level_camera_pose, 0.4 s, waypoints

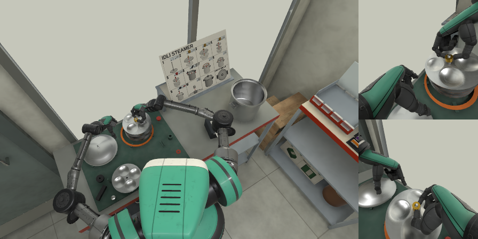R -247 1113 706, -32 89 -34, -72 1 69, 8, tips 18 30 106, 18 61 108, 6 44 66, -10 42 59, -21 40 53. L -366 1127 660, 26 96 4, 9 1 -100, 59, tips 15 5 125, 15 -93 127, 6 -43 72, -10 -41 64, -22 -39 58. Base. Camera 1252, 0 84 54, 100 0 0
R438778427468589466428501569008t500500500i500500500m500500500r500500500l500500500 L409782415526596504509501400059t500500500i500500500m500500500r500500500l500500500 B500500500

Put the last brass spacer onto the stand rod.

R438782427469589467428500569004t500502499i501496498m500500499r500500499 Lt501499501i500496499m500500501
